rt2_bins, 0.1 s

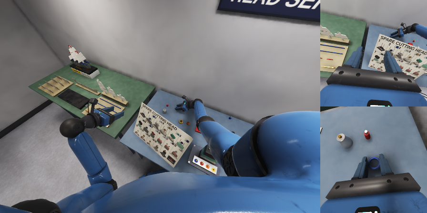R 656 -326 808, 47 53 -70, 75 -66 0, 34. L 490 140 1143, 61 -55 -57, -67 -74 1, 64. Base. Camera 102 -18 1647, 58 -14 -80, -24 -97 0

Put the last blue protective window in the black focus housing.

0 128 128 128 128 128 128 190 128 128 128 128 128 128 82 128 128 128
